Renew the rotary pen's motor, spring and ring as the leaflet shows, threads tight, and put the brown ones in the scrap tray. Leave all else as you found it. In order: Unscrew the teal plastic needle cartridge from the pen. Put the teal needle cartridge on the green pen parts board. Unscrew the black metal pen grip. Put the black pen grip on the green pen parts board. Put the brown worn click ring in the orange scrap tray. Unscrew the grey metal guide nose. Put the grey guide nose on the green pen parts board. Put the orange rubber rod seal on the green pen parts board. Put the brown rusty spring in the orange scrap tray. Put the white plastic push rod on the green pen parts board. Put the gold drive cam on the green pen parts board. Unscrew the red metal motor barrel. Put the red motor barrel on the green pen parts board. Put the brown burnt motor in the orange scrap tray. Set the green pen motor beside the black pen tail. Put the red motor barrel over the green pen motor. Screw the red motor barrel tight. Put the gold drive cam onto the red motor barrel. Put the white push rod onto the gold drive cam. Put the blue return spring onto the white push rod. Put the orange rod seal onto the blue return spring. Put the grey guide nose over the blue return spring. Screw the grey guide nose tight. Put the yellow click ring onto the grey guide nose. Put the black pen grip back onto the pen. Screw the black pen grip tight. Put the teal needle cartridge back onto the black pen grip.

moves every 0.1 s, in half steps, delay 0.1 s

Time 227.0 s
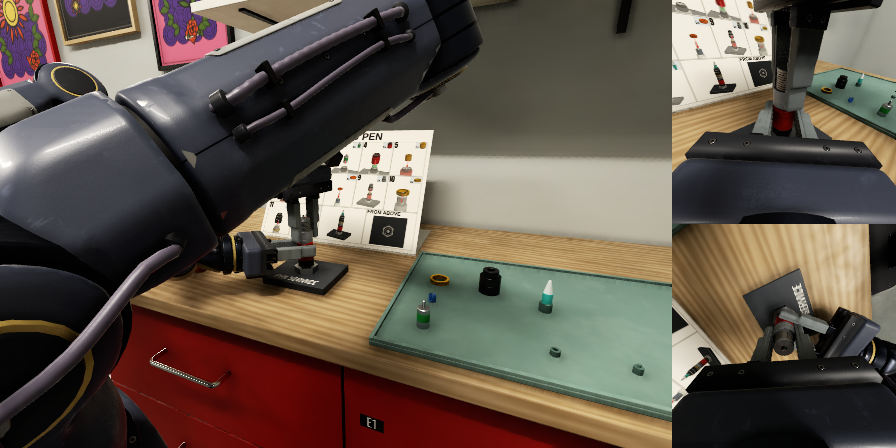C516 R483550401500600500443500418029e516480331 L486555403592509539539500408029e390486398

R497494499501428502500
R497494499500428500500e508518503
R497494497500428500500
R497496499500428500500
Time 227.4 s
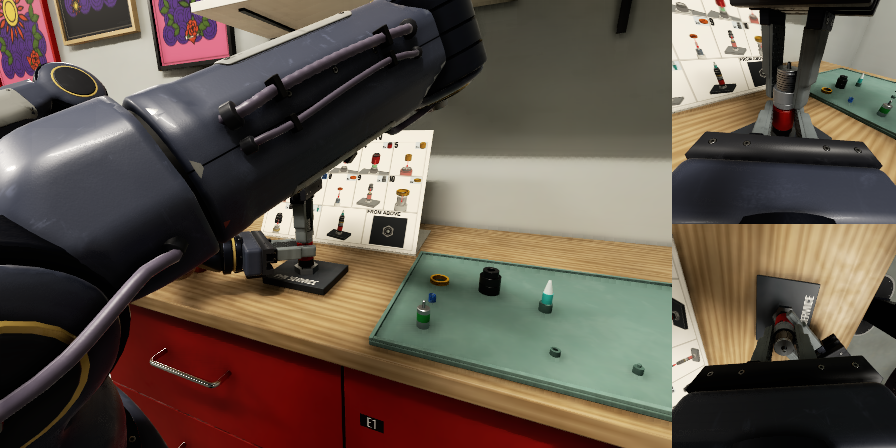C516 R483550401501600500493500400029e518483331 L486555403592509539539500408029e390487398

R496496500500430500500
R497496497500426500500e506518504
R497496497501426502500
R497496497499428503500
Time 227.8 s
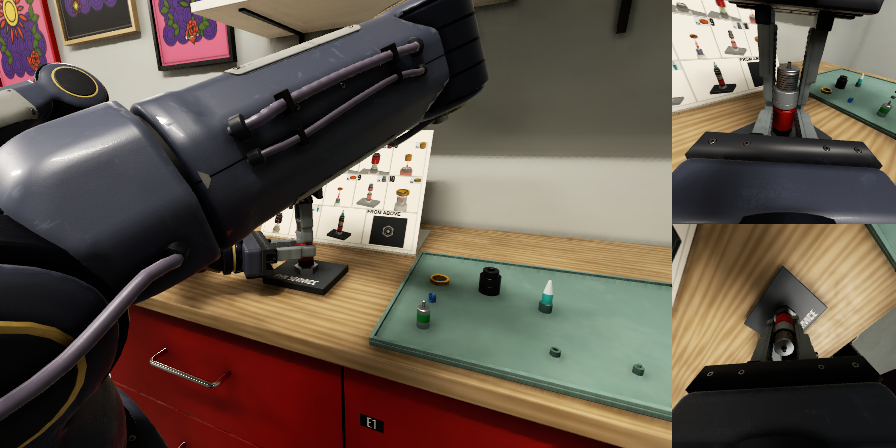C516 R483550401500600500545500411029e519486332 L486555403592509539539500408029e390487398

R497496497500430500500
R497496497500428500500e503516503
R497496497500426500500
R497496497498426501500
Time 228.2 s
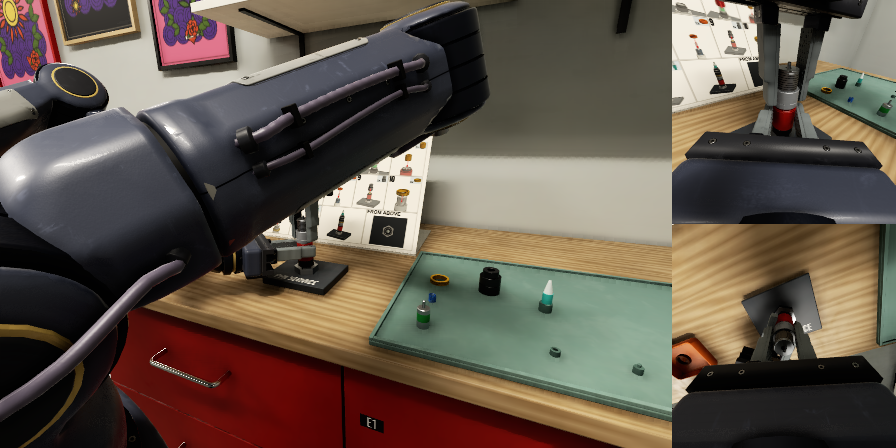C516 R483550401500600500584500445029e520489332 L486555403592509539539500408029e390487398

R497494497498428501500e503514503
R498494496500428500500
R498494496500430500500
R498496496500442500500
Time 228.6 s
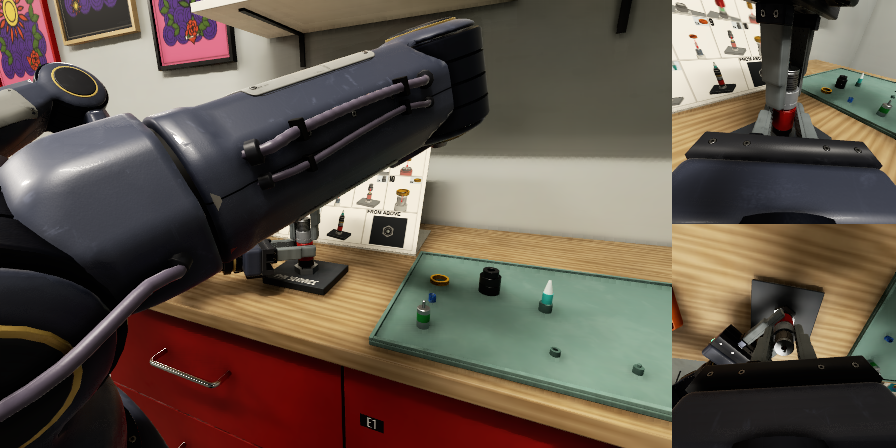C516 R483550401500600500600500495029e520491332 L486555403592509539539500408029e390487398

R499496498498458501500e502512504
R499496498498478501500
hold
R498496496500500500500
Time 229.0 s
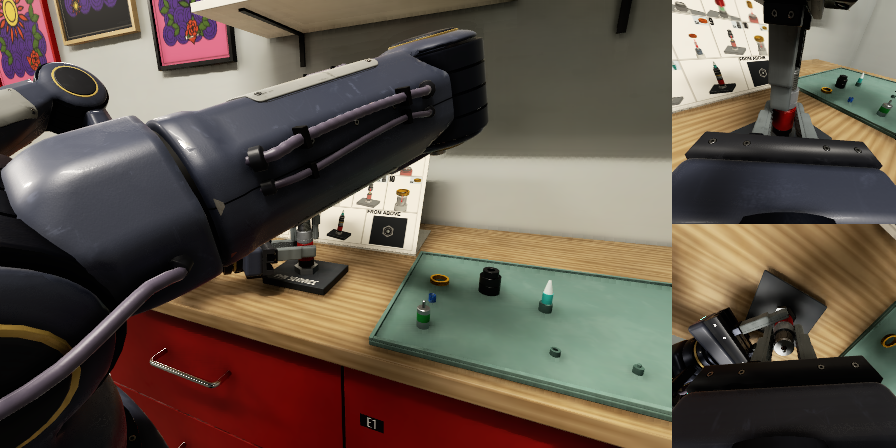C516 R483550401500600500599500515029e521492333 L486555403592509539539500408029e390486398

hold
hold
R498494496500500500515
R498494496500500500511
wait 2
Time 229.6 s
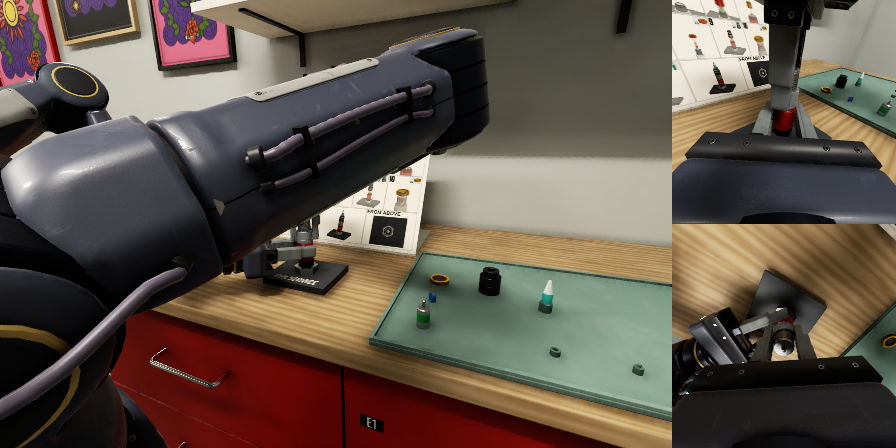C516 R483550401500600500599500515030e521492332 L486555403592509539539500408029e390487398

hold
hold
R499502498500502500500
R499502498500516500500
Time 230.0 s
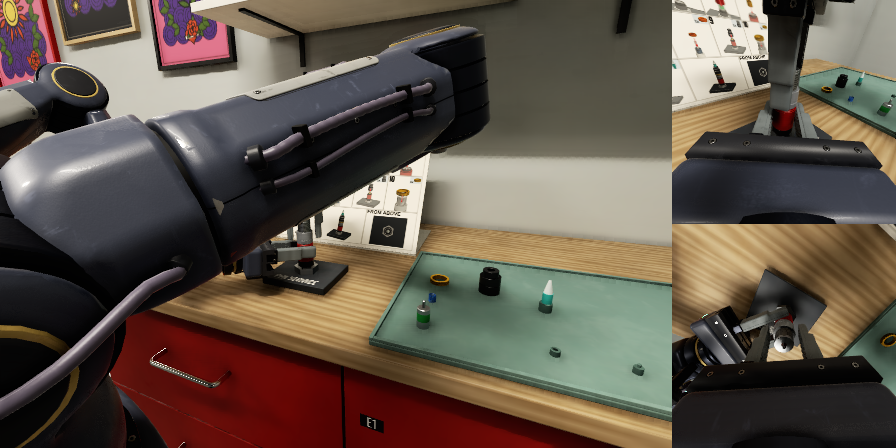C516 R483550401500600500599500515040e521492332 L486555403592509539539500408029e390487398

R499504498500530500500
R499502498500542500500
R499500498500554500500e498498501
R499498498500576500500
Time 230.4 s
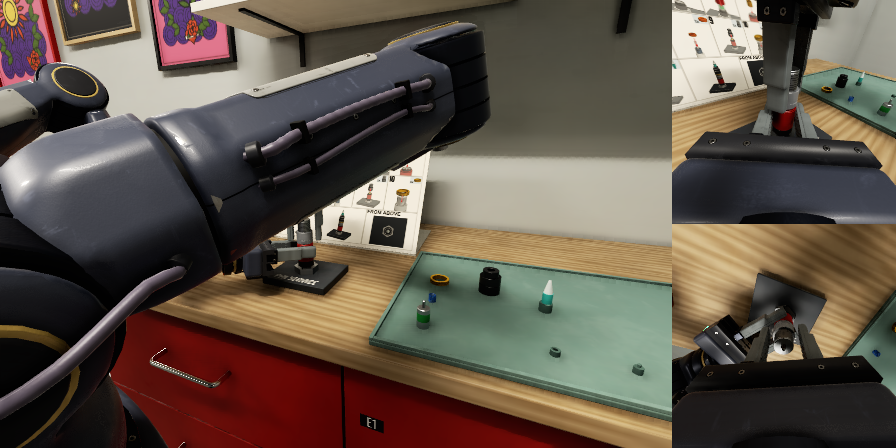C516 R483550401500600500599500490040e521491332 L486555403592509539539500408029e390487398

R499498498500596500500
R497498499500606500500e494486500
R497498499500608500500
R499500498500606500500e494488500
